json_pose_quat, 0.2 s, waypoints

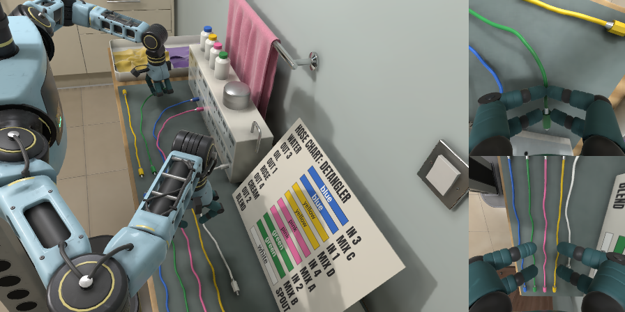R 362 -261 907, 0 0 -100, 100 0 0, 24, tips 19 -20 109, 19 20 109, -19 20 109, -19 -20 109. L 412 354 825, 2 1 -100, -23 97 0, 0, tips 19 6 110, 19 -8 110, -19 -13 109, -19 12 109. Base. Camera 224 -723 1590, 31 65 -69, 93 -34 10
{"right": {"position": [0.362, -0.261, 0.907], "rotation": [0.001, 0.707, 0.707, 0.000], "gripper": 0.024, "thumb": [0.019, -0.020, 0.109], "index": [0.019, 0.020, 0.109], "middle": [-0.019, 0.020, 0.109], "ring": [-0.019, -0.020, 0.109]}, "left": {"position": [0.412, 0.354, 0.825], "rotation": [0.012, -0.116, 0.993, 0.002], "gripper": 0.000, "thumb": [0.019, 0.006, 0.110], "index": [0.019, -0.008, 0.110], "middle": [-0.019, -0.013, 0.109], "ring": [-0.019, 0.012, 0.109]}, "base": [0.000, 0.000, 0.000]}

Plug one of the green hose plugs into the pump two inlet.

{"right": {"index": [0.019, 0.021, 0.109], "middle": [-0.019, 0.021, 0.109], "ring": [-0.019, -0.021, 0.109]}, "left": {"position": [0.422, 0.350, 0.823], "rotation": [0.016, -0.049, 0.999, 0.001], "thumb": [0.019, 0.002, 0.107], "index": [0.019, -0.001, 0.106], "middle": [-0.019, -0.008, 0.106], "ring": [-0.019, 0.008, 0.106]}}
